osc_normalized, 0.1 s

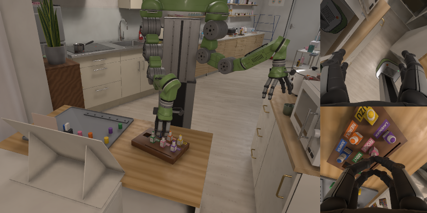R 612 -95 104, 3 -12 -99, 98 21 1, 0, tips 18 -3 147, 18 9 148, -18 6 146, -18 -6 146. L 390 510 253, 15 15 -98, 46 -89 -6, 126, tips 18 74 147, 18 -74 147, -18 -74 147, -18 74 147. Base. Camera 1491 -75 672, -90 -3 -43, -5 100 4

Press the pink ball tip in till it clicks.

[-0.048, -0.013, 0.060, 0.000, 0.000, 0.000, 1.00, 0.000, -0.013, 0.003, 0.000, 0.007, 0.004, 0.000, 0.006, 0.004, 0.000, 0.000, 0.000, 0.000, 0.000, 0.000, 0.000, 0.000, 0.000, -1.00, 0.000, 0.000, 0.000, 0.000, 0.000, 0.000, 0.000, 0.000, 0.000, 0.000, 0.000, 0.000, 0.000, 0.000, 0.000]
